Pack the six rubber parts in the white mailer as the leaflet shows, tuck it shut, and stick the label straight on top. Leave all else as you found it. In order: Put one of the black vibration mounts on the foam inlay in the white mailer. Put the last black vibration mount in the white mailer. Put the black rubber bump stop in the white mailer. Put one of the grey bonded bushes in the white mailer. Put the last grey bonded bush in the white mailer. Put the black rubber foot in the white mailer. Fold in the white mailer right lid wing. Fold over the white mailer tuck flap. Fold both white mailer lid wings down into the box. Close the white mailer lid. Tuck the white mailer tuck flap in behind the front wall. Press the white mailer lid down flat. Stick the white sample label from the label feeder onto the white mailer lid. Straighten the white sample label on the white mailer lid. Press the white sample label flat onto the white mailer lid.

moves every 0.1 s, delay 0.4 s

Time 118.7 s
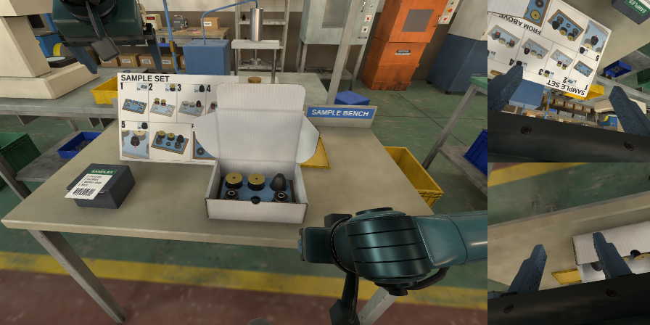C536 R541598310505585553400500510060e614551282 L450531372488577562402499482110e398514297 E506536

hold
R500500501500500500503
R501499502500501502500 L502501500499499498500
R502498503501503505496 L504501500497497495496
R504498504501505507500 L506502501495495493500
R505497506502507509493 L507503501494494491496
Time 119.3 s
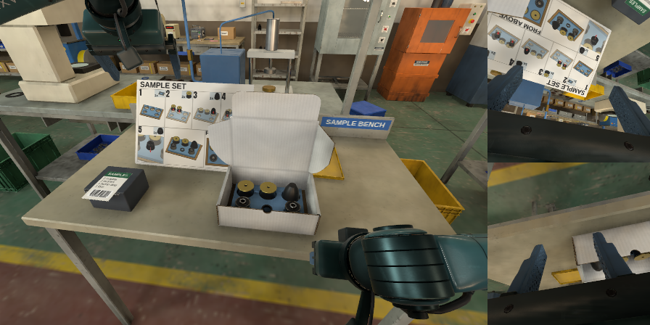C536 R542598310506585553401500511061e614551281 L452531372489577562401499484110e399514298 E507536

R506496507502507511500 L509503502493494490500
R506495508502508512497 L509503502492493489497
R506496508502508512500 L510503502492493488500
R506496508502508512500 L510503502493493488497
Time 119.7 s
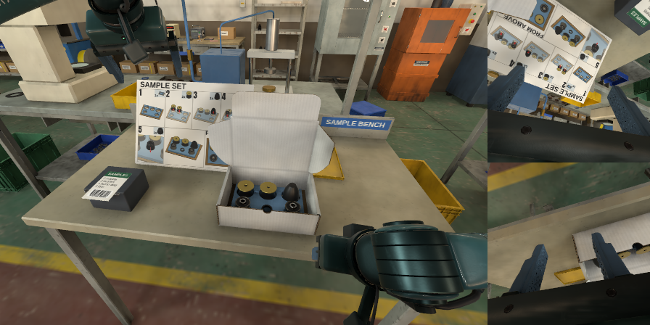C536 R543597312501584554402490518055e618551277 L454532373493582557403507477103e401514300 E507536

R506495508502508512500 L510503502493493488500
R506495508502508512495 L510503502492493489497
R506496508502508512500 L510503503492493489500
R506495509502508512500 L510502503493493488497
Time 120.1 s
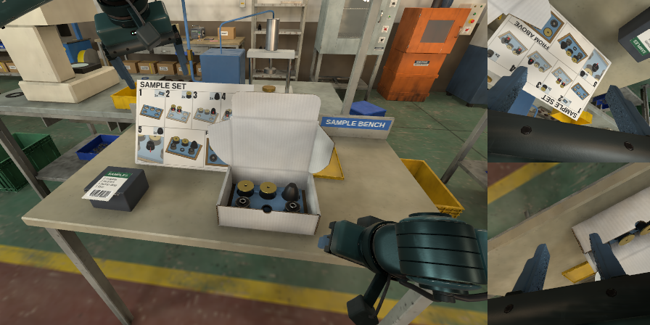C536 R546595315493582557408473528052e623552269 L458533374502588547408520466097e404515303 E507536

R506495508502508512500 L510502502493493488500
R506495508502508512495 L510502502492493489497
R506495508502508512500 L510501503492493489500
R506495509503508512500 L510501503493493488497
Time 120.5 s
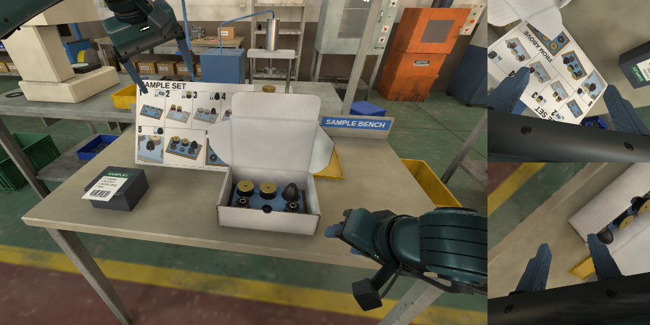C536 R548593318486579560418456538047e627552262 L462534375513592537417531454091e407516305 E507536

R506495509503508512500 L509502503493493488500
R506495508502508512495 L510501503492493488497
R507495508502508512500 L511501502492493489500
R507496508502508512500 L511502502493493489497
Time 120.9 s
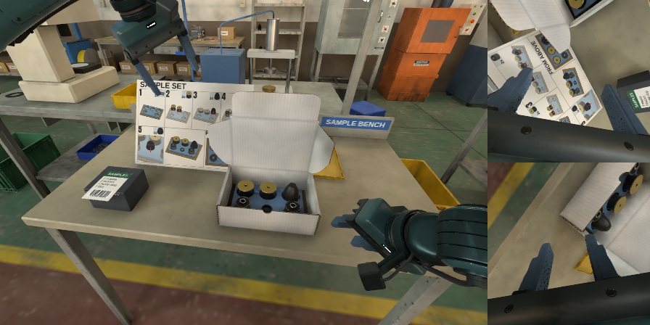C536 R551591322479573565434440546042e630553255 L467535376527592528430539440085e410518307 E507536

R506495508502508512500 L510501502493492488500
R506495508502508512495 L510501503492492488497
R507495509502508512500 L510502503492493488500
R507495509502507512497 L511502503493493488496
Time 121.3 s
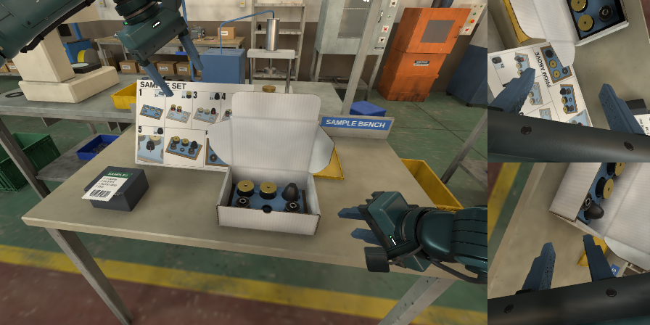C536 R553589325475567570449430550037e632553249 L471535377538590522441541430079e411520309 E507536

R507493512503506511500 L510501503493493489500
R508492515503504510494 L510500504493493489497
R510490523505499508500 L510500504492493488500
R511489530507495507493 L510500503492493488497
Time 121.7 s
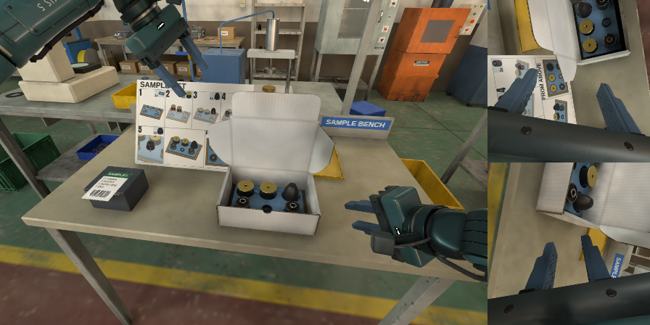C536 R556586330472560575471420553029e633553245 L476536378552584516459542419072e412523310 E507536

R512486534507492506500 L510499503492493488500
R512484535508491505494e499494508 L511500504493493489500
R512484535508491504500 L513504504494494490500
R513485535508491504500 L517508504495495492497
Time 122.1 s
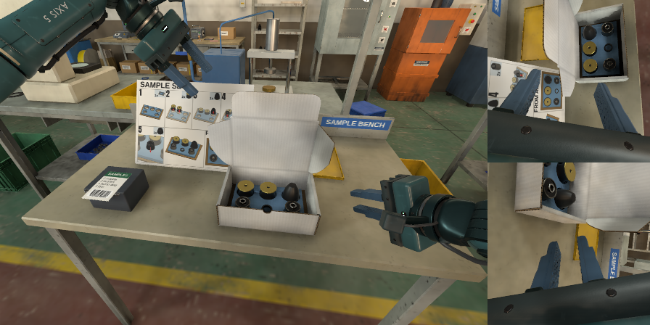C536 R560583338465552578479414547016e634552243 L479536379563576514473538412066e413526311 E507536

R513486535508492504497 L521514505497497495500e505507504
R512486533508493504491e494509516 L524520506
R509487526506494503500 L521520506500499499500
R506491518504495503500 L516517504
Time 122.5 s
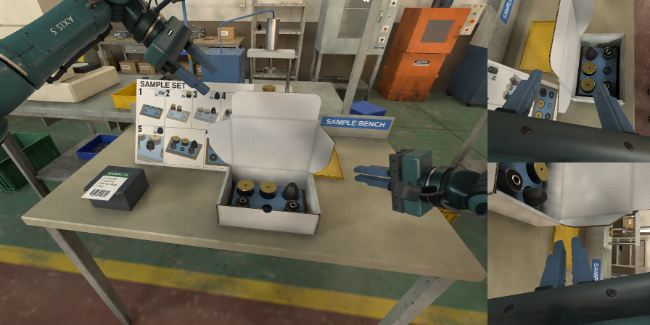C536 R566575355450539577480408533005e633550248 L486537381573567513487532406063e413530312 E507536

R503494510503497501500 L509508502500500500500
L503503500500500500503
hold
L499500500500500500496
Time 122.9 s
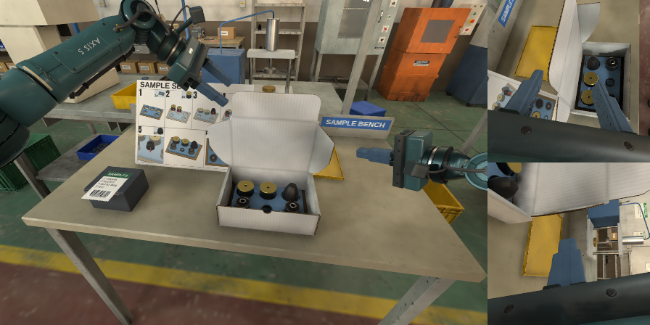C536 R569571365442530576482405524000e630554254 L494545383574566513488532406063e417534314 E507536

R500500500
hold
hold
L503502500
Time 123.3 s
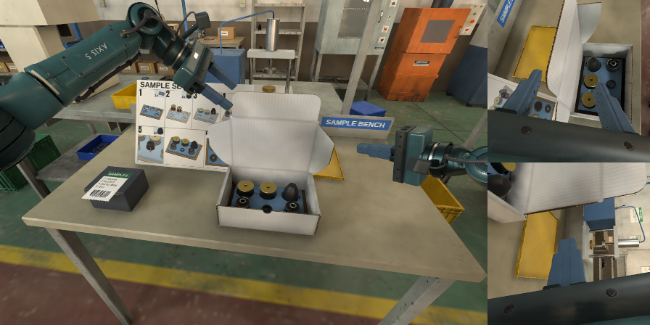C536 R570571366442530576481405524000e630555255 L494546384574566513488532406062e417534314 E507536

L505504502500500500505
L508507503
L509507504
L511509503
L512509503
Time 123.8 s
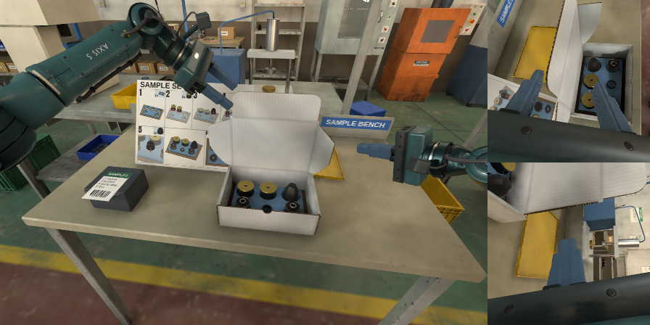C536 R570571366442530576481405524000e630555255 L495546384574566513488532406064e418534315 E507536

L511510502
L510508502
L508507501
L506505501
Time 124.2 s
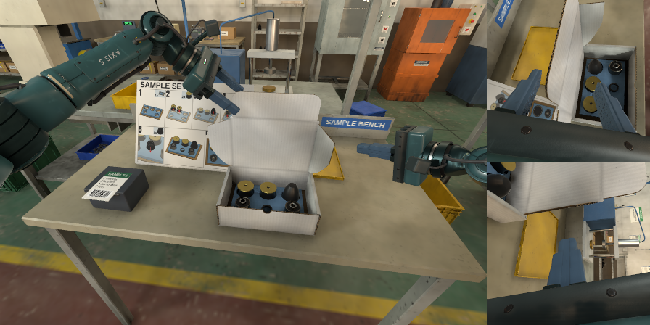C536 R570571366442530576481405524000e630555255 L500550385574567513488532406067e421536316 E507536

hold
hold
hold
L500500500500501500460
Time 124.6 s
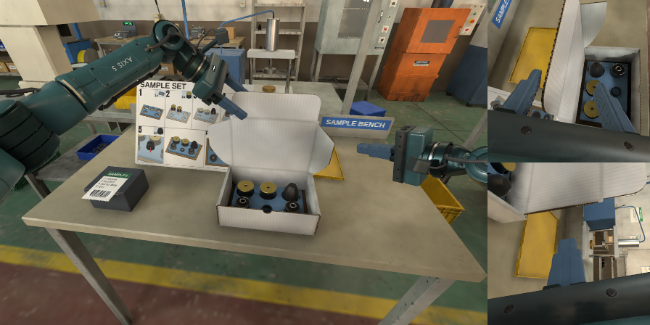C536 R570571366442530576481405524000e630555255 L503553386574566513488532406067e423537317 E507536

L500500500500501500460
L500500500500500500460
L500500500500500500460
L500500500500500500460
L500500500500500500462
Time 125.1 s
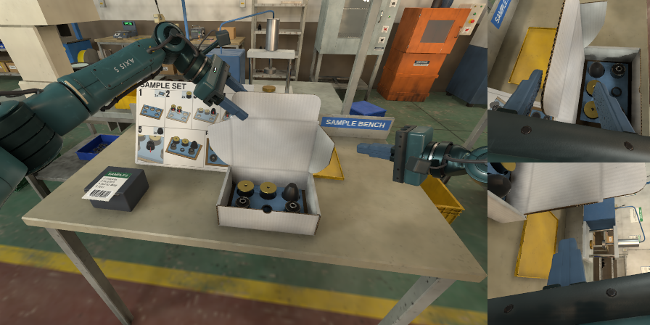C536 R570571366442530576481405524000e630555255 L503553386574566513488532406056e424537317 E507536

hold
hold
hold
hold
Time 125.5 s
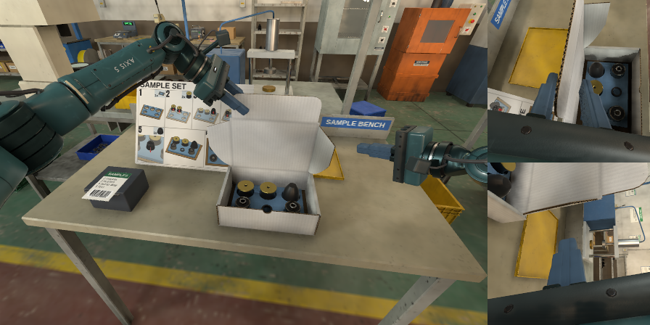C536 R570571366442530576481405524000e630555255 L503553386574566513488532406015e424537317 E507536

hold
hold
L500499500502499499500
L500500500505499499500
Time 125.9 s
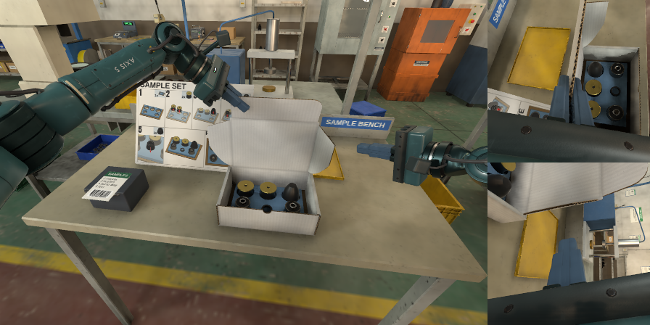C536 R570571366442530576481405524000e630555255 L503553386573567512487531406002e424537317 E507536

L500500499509499498500
L500500498512500498500
L500501498514500498500
L500501498516499497500
L499502497516499497500
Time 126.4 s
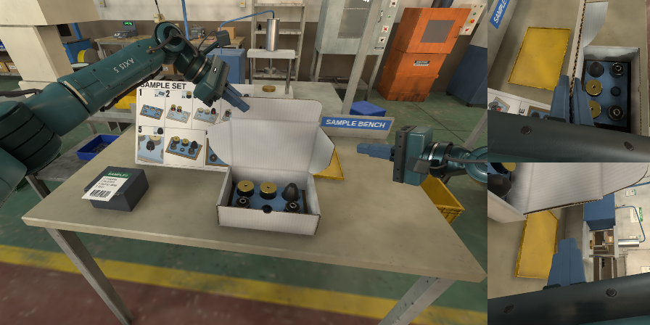C536 R570571366442530576481405524000e630555255 L503553385574566514488534407002e421538316 E507536

L499502497516499497500
L500502498516500498500
L500502498516500498500
L500503498516500497500
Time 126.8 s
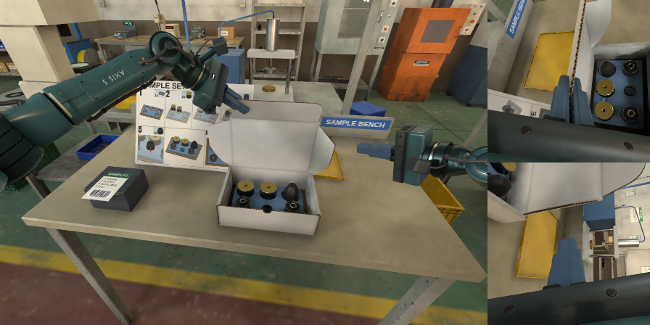C536 R570571366442530576481405524000e630555255 L503554384575560527489552415002e413541313 E507536

L500503497517500497500
L500504497517500497500e486507491
L500504498516500498500
L500504498515500498500
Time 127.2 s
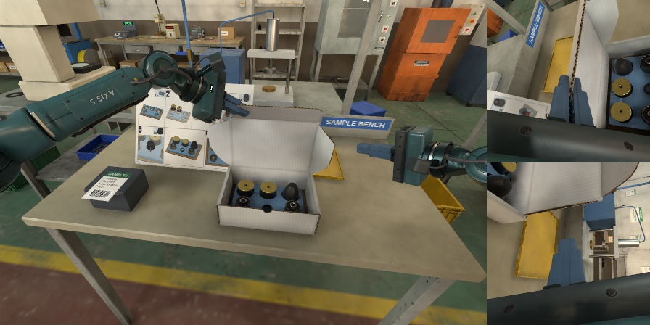C536 R570571366442530576481405524000e630555255 L503555383577551539490569429002e406545310 E507536

R500500500 L500504499515500498500
L500504499516500497500
L500504499516500497500
L500504499515500498500
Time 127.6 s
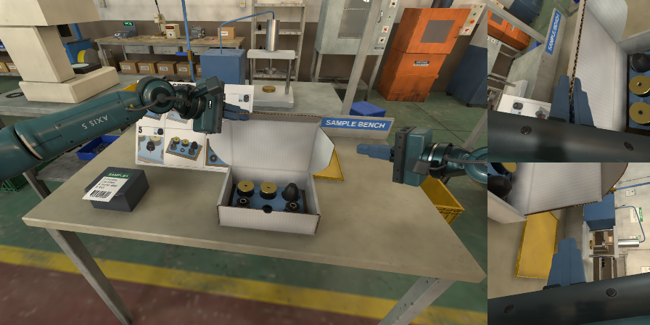C536 R570571366442530576481405523000e630555255 L503557382578538549493584447002e402549306 E507536

L500504499514500498500
L500503499512501498500
L500503499510501498500
L500502499506501499500
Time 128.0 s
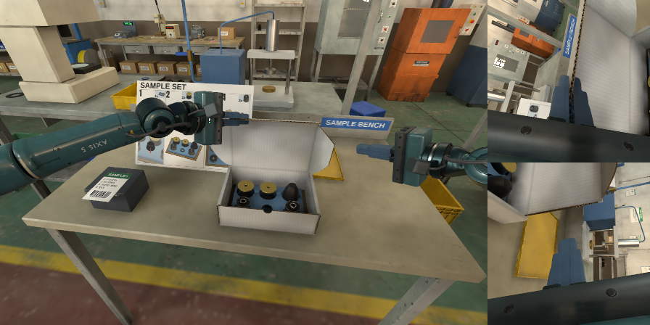C536 R569571366442530576481405524000e630555255 L503559381579522557496595469002e399554304 E507536

L501500499503500499500
L501500499
hold
hold
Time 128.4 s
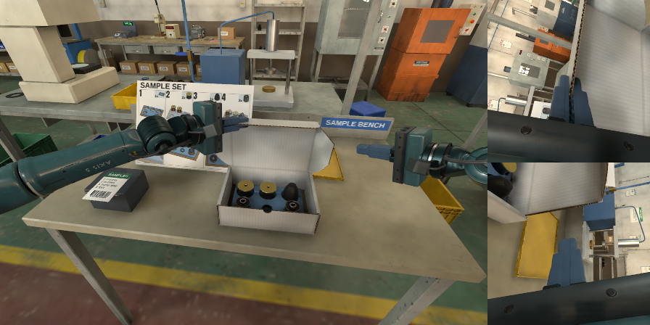C536 R569571366442530576481405524000e630555255 L503560381579513560497598482002e399559302 E507536

L500500500501500500530
hold
hold
hold
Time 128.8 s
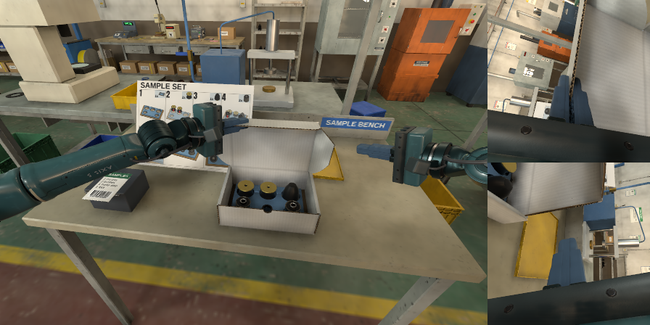C536 R570571366442530576481405524000e630555255 L503560380579513560497598483002e399560302 E507536

hold
hold
L501503500
L501506500
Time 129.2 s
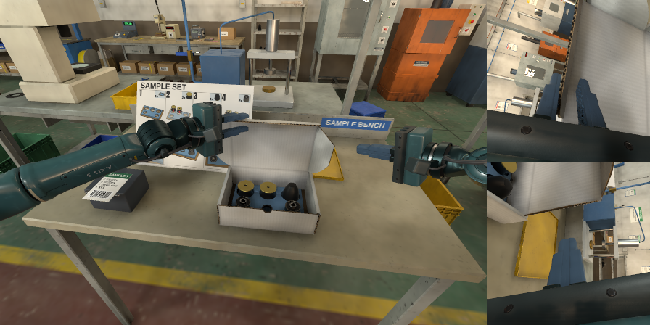C536 R570571366442530576481405524000e630555255 L503560380579512560497599484030e399560302 E507536

L501510499
L501511499
L501511499
L501510499
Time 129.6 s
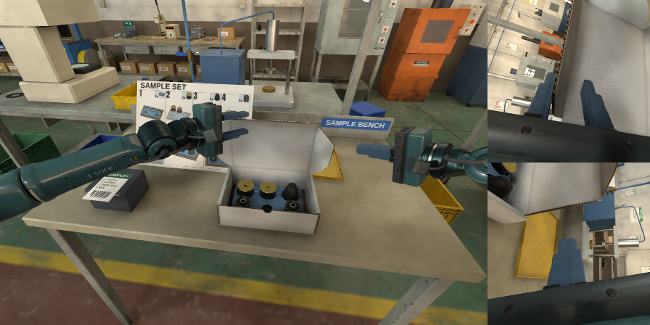C536 R570571366442530576481405524000e630555255 L503560380579512560497599484033e399561302 E507536

L500510500
L501510501
L501511502499500500500
L501512502
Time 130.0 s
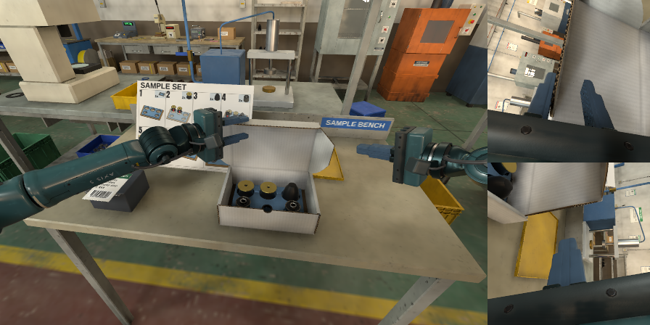C536 R570571366442530576481405523000e630555255 L503564380579512560497599484033e399564301 E507536

L500511502
L500510502
hold
hold
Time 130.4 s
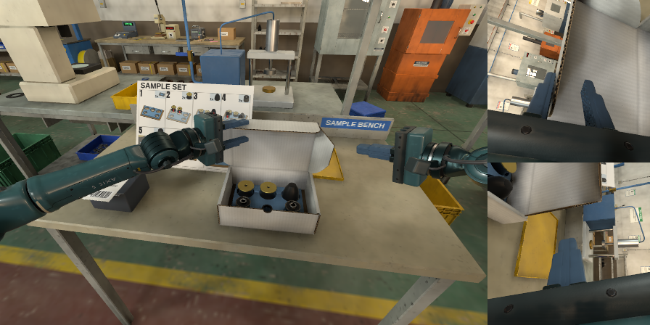C536 R570571366442530576481405523000e630555255 L503566380579510560499599485034e399565301 E507536

L500505501
L500503500
L501501499
L501498499
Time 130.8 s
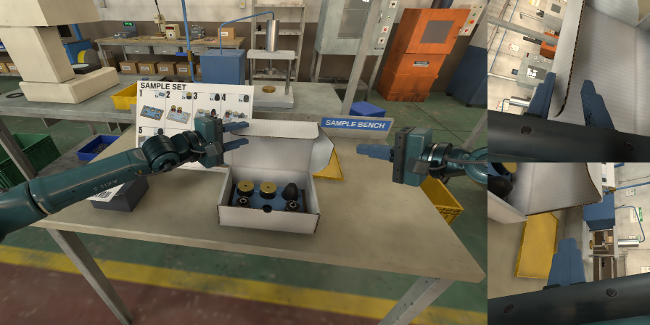C536 R569571366442530576481405523000e630555255 L503567380579510560499599485034e399565301 E507536

L501496499
L501494500
L501492501
L501489502
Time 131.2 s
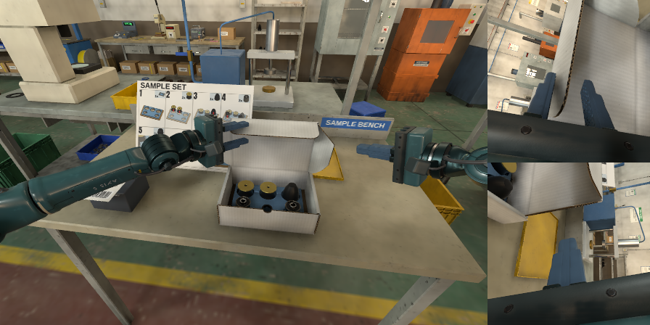C536 R570571366442530576481405523000e630555255 L503566380579511560498599484033e399565301 E507536

L501485502
L500486501
L500488500
L499492500
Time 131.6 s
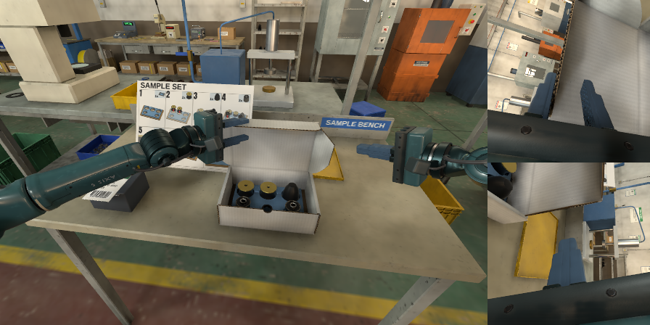C536 R570571366442530576481405524000e630555255 L503562380579512560498599484032e399563302 E507536

L499495500e498491501
hold
L500499500
hold
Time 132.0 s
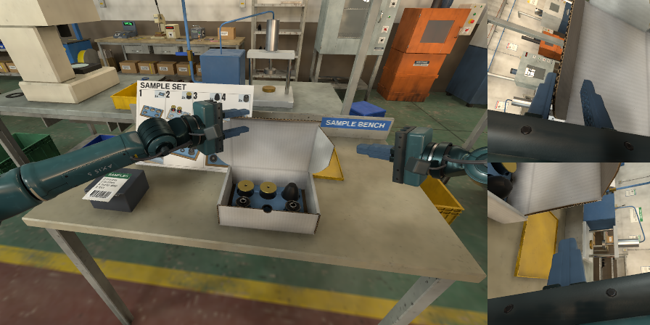C536 R570571366442530576481405524000e630555255 L503558380579512560498599483032e399560303 E507536

hold
L496499497
L491498493
L485497490
L480498488500500501468
